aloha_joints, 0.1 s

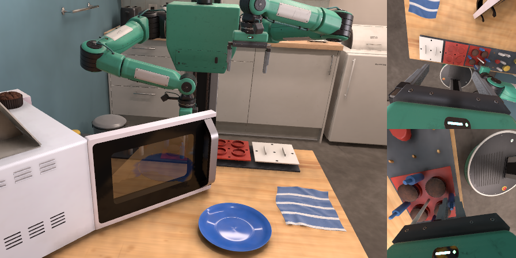R joints 79 23 -103 112 -107 78 1, 448 -27 52, 0 0 -100, -100 -1 0, 17. L joints 103 42 -84 105 -77 101 -115, 548 183 359, 0 0 -100, 0 -100 0, 110. Torso joints 603. Base. Camera 1708 94 634, -91 -6 -41, -9 100 4
[1.795, 0.732, -1.473, 1.835, -1.343, 1.763, -2.008, 1.00, 1.372, 0.400, -1.801, 1.950, -1.859, 1.360, 0.020, 0.15, 0.603, 0.000, 0.000, 0.000]

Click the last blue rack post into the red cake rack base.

[1.795, 0.732, -1.474, 1.835, -1.344, 1.762, -2.008, 1.00, 1.373, 0.399, -1.797, 1.946, -1.846, 1.363, 0.014, 0.00, 0.603, 0.000, 0.000, 0.000]
